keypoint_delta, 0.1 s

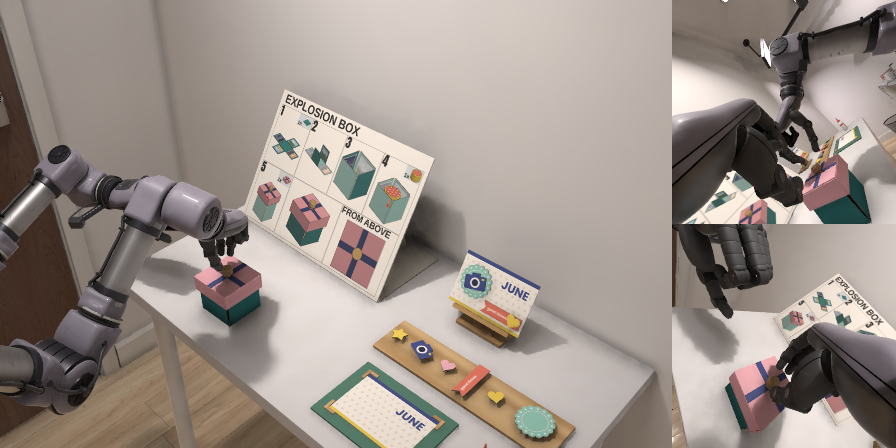R -222 845 1060, 4 100 7, 16 -8 98, 25, tips 15 26 124, 22 66 125, 5 67 125, -12 42 57, -28 40 52. L -315 812 1106, 76 58 -29, -48 80 34, 18, tips 15 -6 120, 21 -35 72, 5 -44 74, -11 -40 66, -27 -38 59. Base. Camera 974, -1 59 81, 100 1 0

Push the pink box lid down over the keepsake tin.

R494483462504506514509485551t500489501i501512500m500511500r500500506l500500503 L500500500502496498497504501t500500500i500500501m500500500r500500500l500500499 B500500500
